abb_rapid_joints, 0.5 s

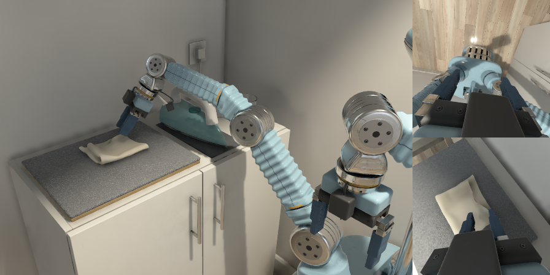R joints 75 15 7 43 16 79 -50, 295 -771 872, 51 -26 -82, -39 -92 5, 34. L joints -62 19 -9 64 -10 113 51, 312 -20 957, 0 0 -100, 0 -100 0, 94. Torso joints 245. Camera 816 200 1428, -58 -66 -48, -75 66 0
T_ROB_R: MoveAbsJ [75.1,14.9,6.6,42.6,15.7,78.6,-50.0], vmax, fine, tool0;
T_ROB_R: g_MoveTo 34.2;
T_ROB_L: MoveAbsJ [-62.4,18.7,-9.1,64.3,-9.6,113.3,50.8], vmax, fine, tool0;
T_ROB_L: g_MoveTo 94.0;
Set_torso [245.4];

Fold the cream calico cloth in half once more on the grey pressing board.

T_ROB_R: MoveAbsJ [76.8,17.2,6.7,40.5,18.8,80.0,-48.7], vmax, fine, tool0;
